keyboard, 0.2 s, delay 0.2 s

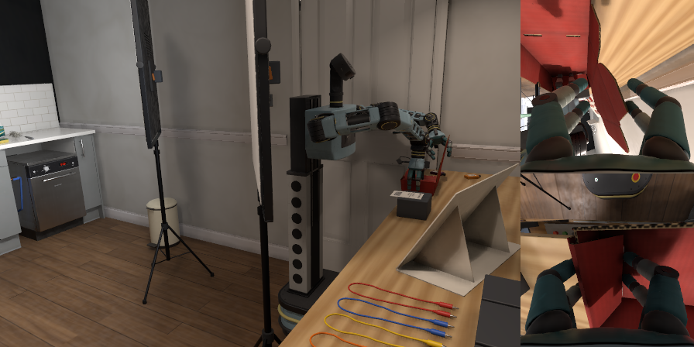R 685 542 1737, -10 98 -16, 50 19 84, 42, tips 19 -29 131, 19 29 131, -19 30 131, -19 -29 131. L 868 428 1902, -7 63 -78, 95 -21 -25, 53, tips 19 35 131, 19 -34 131, -19 -34 131, -19 34 131. Base. Camera 1392, -1 25 97, 100 4 0

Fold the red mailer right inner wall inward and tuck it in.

R> a1 f1 x1 index 0 -2 0
